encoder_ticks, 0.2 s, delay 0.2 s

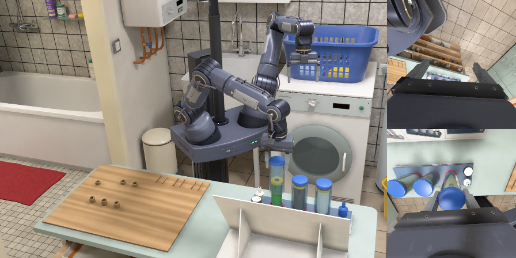R joints -15 46 1 65 -21 75 -111, 576 -103 216, 0 0 -100, -72 -69 0, 57. L joints -32 -31 -16 116 -24 89 -19, 248 281 353, 16 -11 -98, 56 83 0, 110. Torso joints 588. Base. Camera 1698 -949 1125, -80 37 -47, 46 89 -8
1874,2576,2063,2792,1807,2902,788,57,1686,1696,1869,3369,1778,3056,1835,110,588,0,0,2048

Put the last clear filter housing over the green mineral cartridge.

1907,2588,2106,2809,1776,2879,607,48,1686,1696,1869,3369,1778,3056,1835,110,588,0,0,2048
